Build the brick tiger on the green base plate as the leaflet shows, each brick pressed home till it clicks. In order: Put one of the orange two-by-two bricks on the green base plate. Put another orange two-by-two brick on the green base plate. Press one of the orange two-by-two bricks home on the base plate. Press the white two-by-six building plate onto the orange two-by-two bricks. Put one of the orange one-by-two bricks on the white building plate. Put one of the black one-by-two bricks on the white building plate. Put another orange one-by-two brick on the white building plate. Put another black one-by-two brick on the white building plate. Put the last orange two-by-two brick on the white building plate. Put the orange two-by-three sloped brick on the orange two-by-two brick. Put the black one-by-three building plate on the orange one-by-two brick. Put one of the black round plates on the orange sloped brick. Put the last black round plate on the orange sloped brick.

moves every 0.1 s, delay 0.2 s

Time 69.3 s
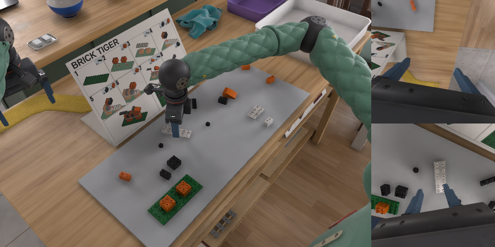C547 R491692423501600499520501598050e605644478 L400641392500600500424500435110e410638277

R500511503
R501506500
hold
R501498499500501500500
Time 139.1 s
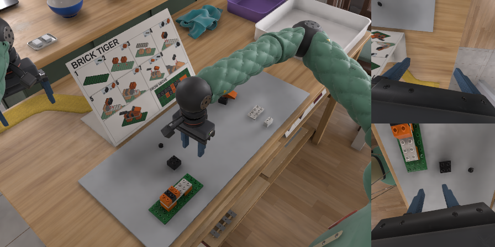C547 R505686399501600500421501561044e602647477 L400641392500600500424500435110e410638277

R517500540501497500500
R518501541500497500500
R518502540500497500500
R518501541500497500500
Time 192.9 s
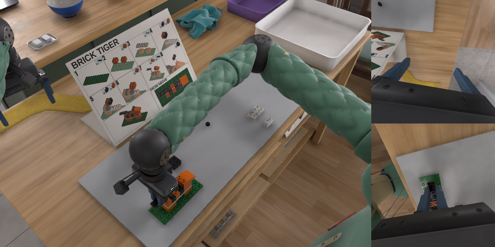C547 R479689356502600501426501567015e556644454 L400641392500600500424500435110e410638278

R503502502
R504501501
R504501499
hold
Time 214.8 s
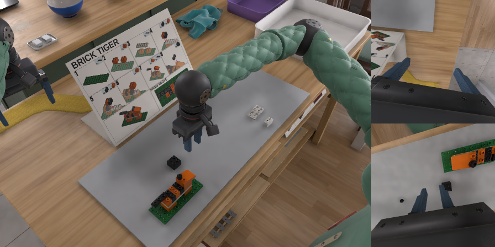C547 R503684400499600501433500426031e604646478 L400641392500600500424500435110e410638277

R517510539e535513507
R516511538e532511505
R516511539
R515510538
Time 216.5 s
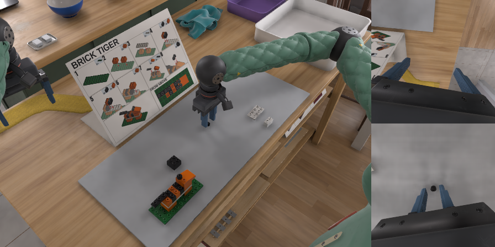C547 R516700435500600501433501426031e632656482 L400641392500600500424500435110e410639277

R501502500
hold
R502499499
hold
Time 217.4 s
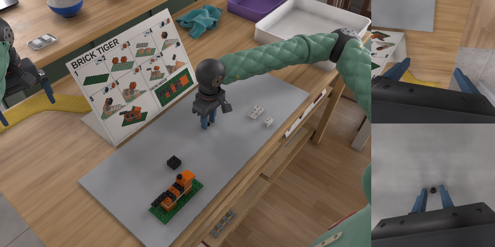C547 R516703435500600501433501426031e632657482 L400641392500600500424500435110e410639277

hold
hold
hold
hold
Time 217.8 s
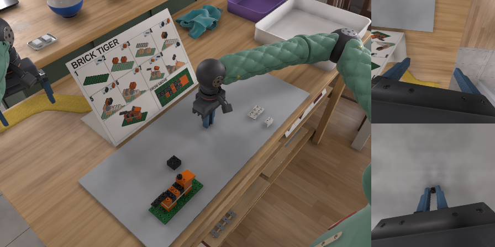C547 R516703435499600501433500426015e633658482 L400641392500600500424500435110e410639277

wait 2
R501490499
R501481499
R500470498
R499463494e490482500 Le500502508
R494469479
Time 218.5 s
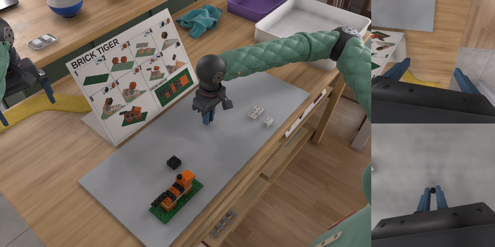C547 R515695434499600501433500426015e632654482 L400641392500600500424500435110e410639277

R490478463
R487483457
R487484458
R488485457
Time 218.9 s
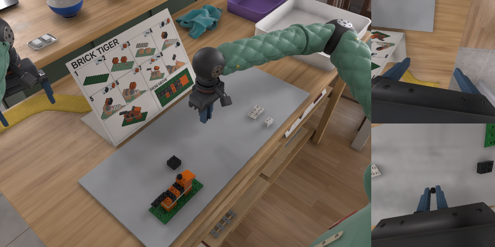C547 R511684421499600502433500426015e621647481 L399642392500600500424500435110e410639277

R489485457e462490492
R489487456
R489491456
R488495455
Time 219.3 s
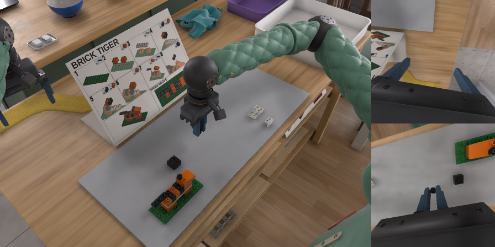C547 R506679402499600502433500426015e605642477 L400642392500600500424500435110e410639278

R489499455
R490500455
R490499455e461496484
R490500459
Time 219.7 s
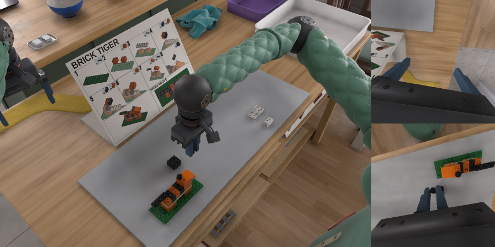C547 R500678382499600502433501426015e587640471 L399642392500600500424500435110e410639278

R491503467
R495508479
R499510492
R501506499
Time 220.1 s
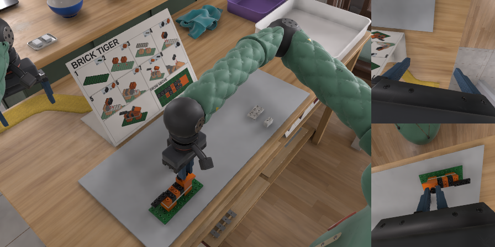C547 R496680367499600502433501426015e574639465 L399641392500600500424500435110e410639278

hold
hold
hold
R501501501
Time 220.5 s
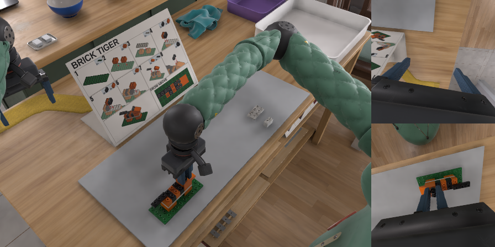C547 R496682367499600501433500426015e574640465 L400641392500600500424500435110e410639278

R500503502
R500502502
hold
hold
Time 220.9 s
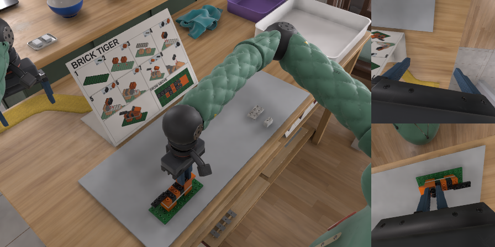C547 R496683368499600501433500426015e574641465 L400642392500600500424500435110e410639278

hold
R502499500
hold
R502500501
R501500500
R501500500
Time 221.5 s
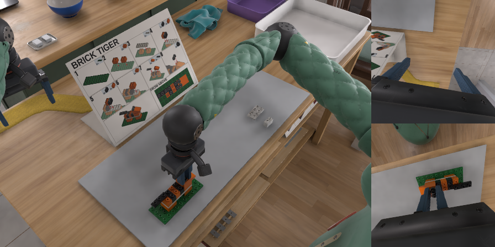C547 R496684368499600501433500426015e574641466 L400641392500600500424500435110e410639278

R501501500
hold
hold
hold
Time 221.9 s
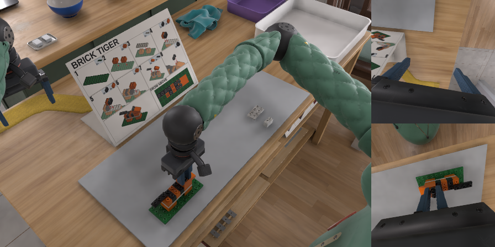C547 R496684368499600501433500426015e574641466 L400641392500600500424500435110e410639278

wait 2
R502501500
R502502500
R501502500
R501501500
R501502500
hold
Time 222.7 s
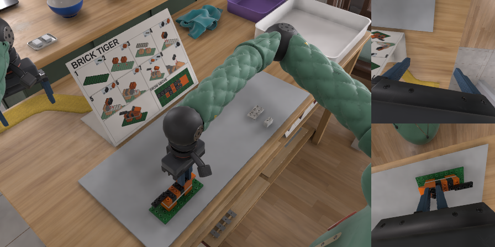C547 R496685368499600501433500426015e574642466 L400641392500600500424500435110e410639278

R501503500
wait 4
R501501500
R501499500
hold
R502499500500500500515
R502499499500500500513
hold
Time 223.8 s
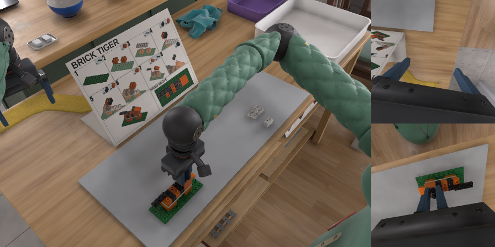C547 R496685368499600501433500426015e574642466 L399642392500600500424500435110e410639278

hold
hold
hold
R501492500500500500506
R502484501500500500522
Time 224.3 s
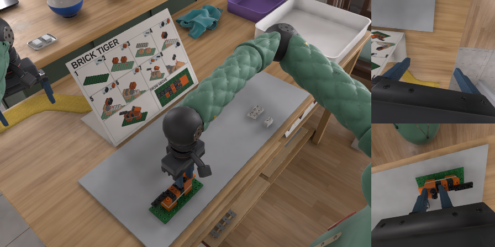C547 R496685368499600501433500426028e574642466 L400641392500600500424500435110e410639278

R502475504
R501469509500500500538
R500471519
R500476530500500500519
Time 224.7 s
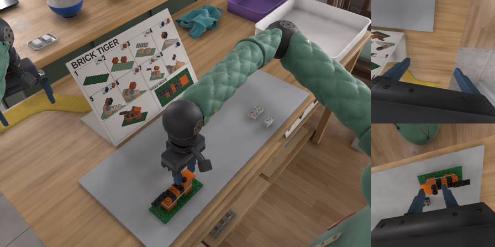C547 R496677370499600501433500426060e576637466 L400641392500600500424500435110e410639278

R501479535
R501480534500500500516e521493508
R501480532e523477505
R500482527501500500505e521476504
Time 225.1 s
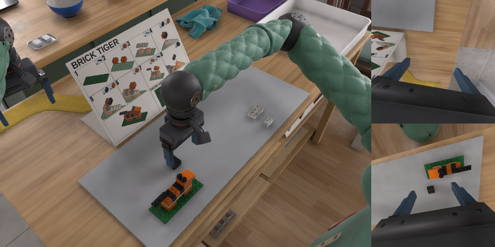C547 R496667383499600501433500426098e585633470 L400641392500600500424500435110e410639278

R501486519e511490502
R501491512e507500503
R501496506
R501498502
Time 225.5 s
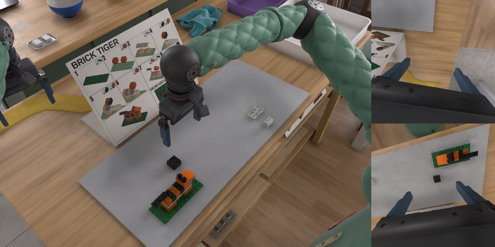C547 R495661393499600501433501426109e592625471 L400641392500600500424500435110e410639278

hold
hold
hold
hold
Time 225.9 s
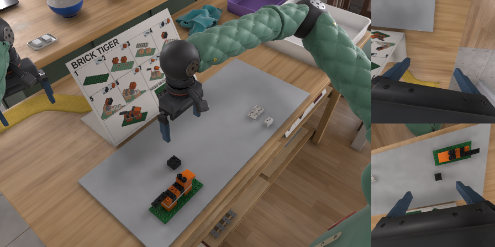C547 R495660394499600502433501426109e593625471 L400641392500600500424500435110e410639278

hold
hold
hold
hold
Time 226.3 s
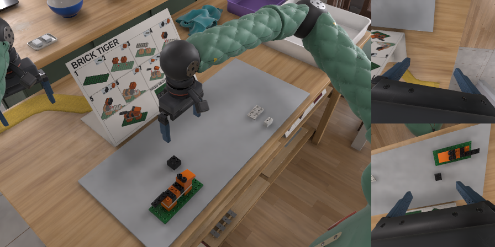C547 R495660394499600502433501426109e593625471 L400641392500600500424500435110e410639278

hold
hold
hold
hold
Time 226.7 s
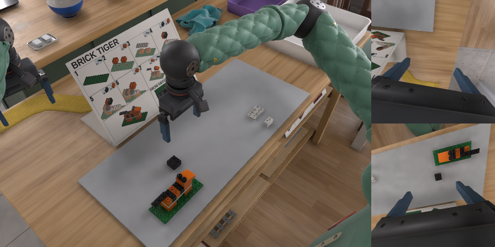C547 R495660394499600502433501426109e593625471 L400641392500600500424500435110e410639278

done
